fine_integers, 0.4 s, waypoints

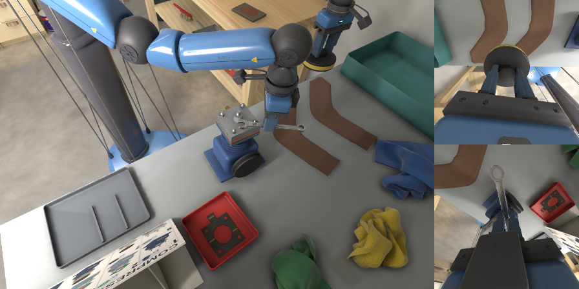R 665 -55 1094, 0 0 -100, 44 -90 0, 13. L 689 299 1107, 0 0 -100, -60 -80 0, 36. Base. Camera 760 -473 1589, -29 49 -82, 86 51 0
66495,-5526,109410,30615,7011,-81,1323,68854,29872,110700,29746,-10007,22,3605,0,0,0

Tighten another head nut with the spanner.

66511,-5339,109203,30532,7434,11,1,68848,29839,110735,29746,-10004,40,0,-10,-11,-4
